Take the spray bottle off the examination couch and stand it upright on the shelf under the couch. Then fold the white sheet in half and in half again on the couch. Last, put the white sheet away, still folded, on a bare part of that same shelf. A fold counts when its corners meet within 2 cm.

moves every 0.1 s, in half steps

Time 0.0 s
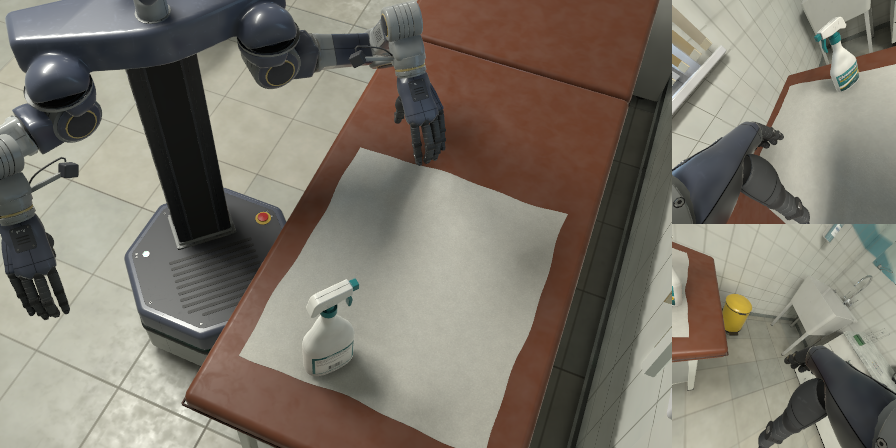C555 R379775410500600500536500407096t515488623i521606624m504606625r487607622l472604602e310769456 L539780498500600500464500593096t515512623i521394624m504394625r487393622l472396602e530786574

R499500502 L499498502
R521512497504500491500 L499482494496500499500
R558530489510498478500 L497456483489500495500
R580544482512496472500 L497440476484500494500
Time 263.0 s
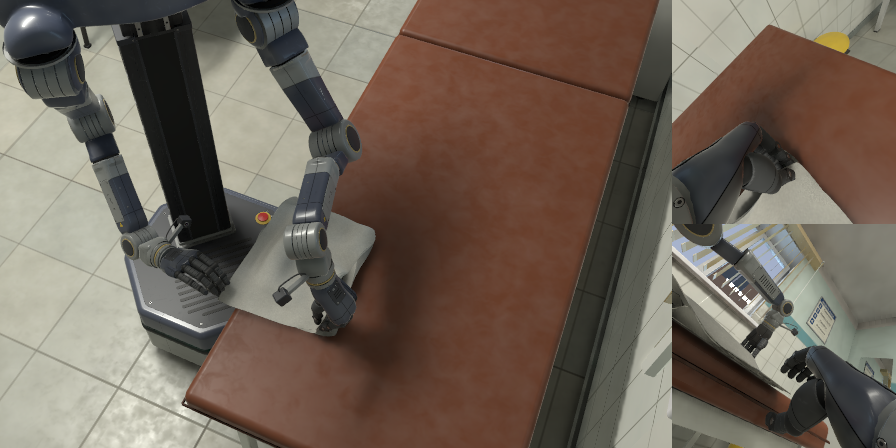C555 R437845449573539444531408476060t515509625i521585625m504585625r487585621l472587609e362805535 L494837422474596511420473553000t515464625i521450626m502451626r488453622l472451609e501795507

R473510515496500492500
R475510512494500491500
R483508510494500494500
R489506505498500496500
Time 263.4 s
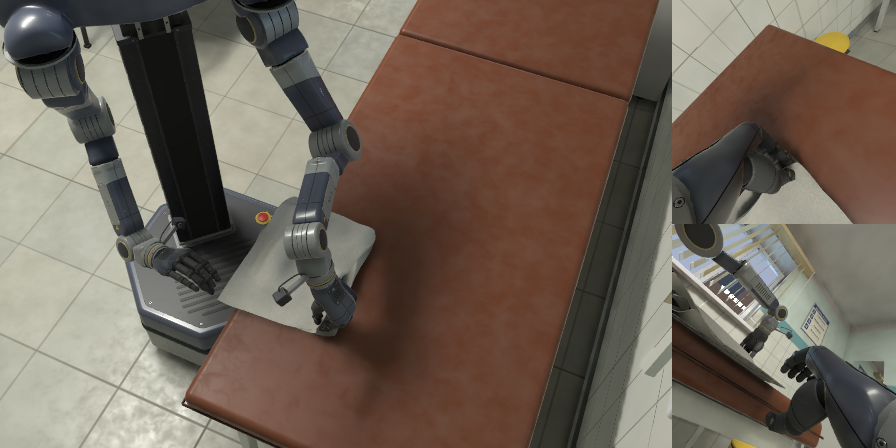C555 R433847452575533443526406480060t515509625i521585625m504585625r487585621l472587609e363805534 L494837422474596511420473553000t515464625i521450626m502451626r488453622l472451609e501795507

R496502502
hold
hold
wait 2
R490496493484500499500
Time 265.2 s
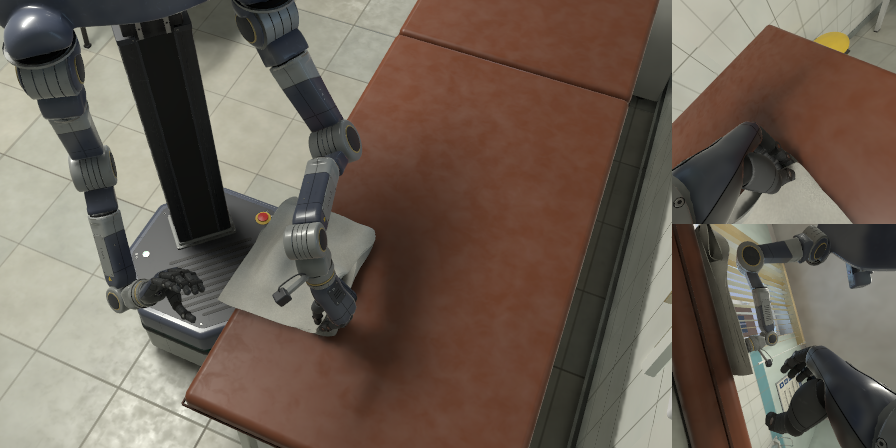C555 R427839435570486430527414544060t515509625i521585625m504585625r487585621l472587609e368812505 L494837422475596511420473553000t515464625i521450626m502451626r488453622l472451609e501795507

hold
L502508501
L503516499
L503518499
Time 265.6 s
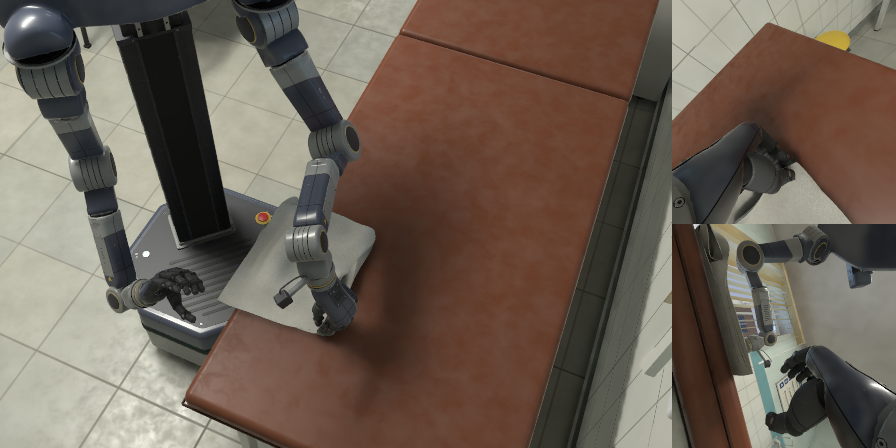C555 R427839435570486430527414544060t515509625i521585625m504585625r487585621l472587609e368812505 L495839422474596511420473553000t515464625i521450626m502451626r488453622l472451609e500796508

L503516499
L507512500
L509510501500500500500m503512494
L512510501
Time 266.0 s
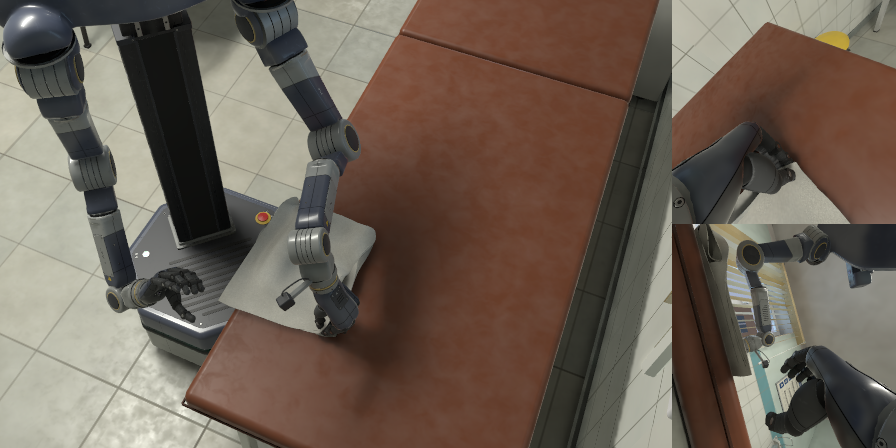C555 R426839436570486430527414544060t515509625i521585625m504585625r487585621l472587609e368812505 L496840421474596510420473554000t515465626i521450626m507450627r488453622l472451609e500796508

L514508500
L512508501
hold
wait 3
L506506502
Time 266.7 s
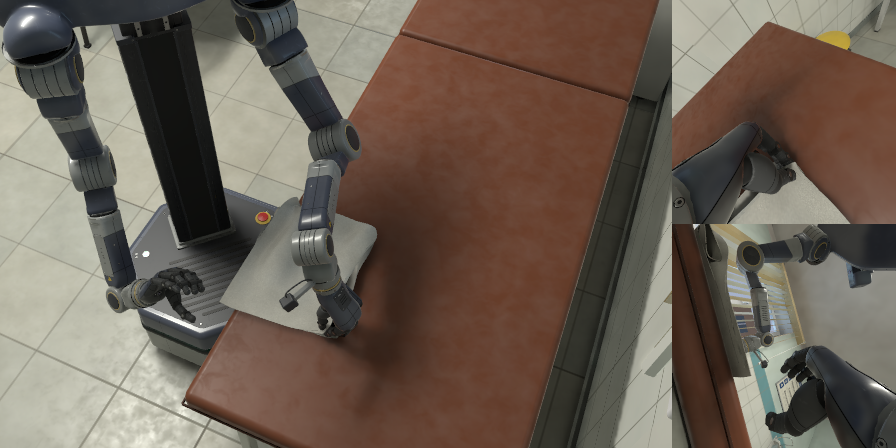C555 R426839435570486430527414544060t515509625i521585625m504585625r487585621l472587609e368812504 L497840421474596511420472554000t516465626i521450626m509450627r488453622l472451609e501795507

L509506501
L512506501
L512506501
hold
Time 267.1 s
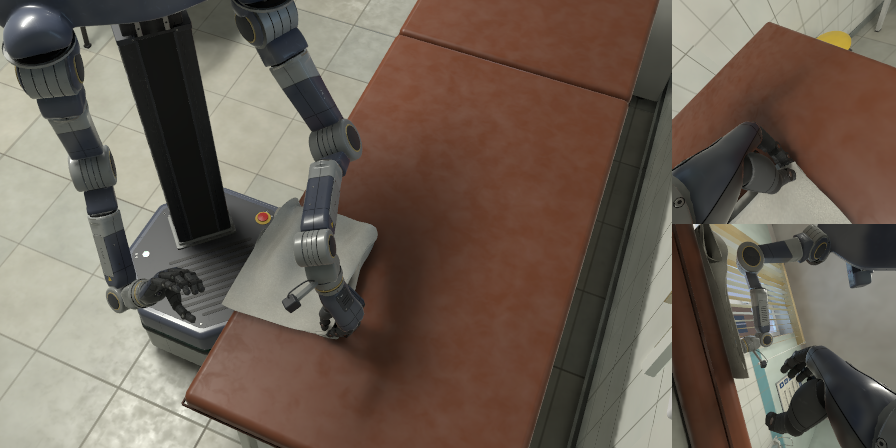C555 R426839435570486430527414544060t515509625i521585625m504585625r487585621l472587609e368812504 L498840420474596511420472554000t516465626i521450626m509450627r488453622l472451609e501795507

hold
hold
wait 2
L501500503497500493500t503465484i498517492m496510494r499497501l499497501
L499496502492500487500t501488495i500496500m496495498r499486502l497486503
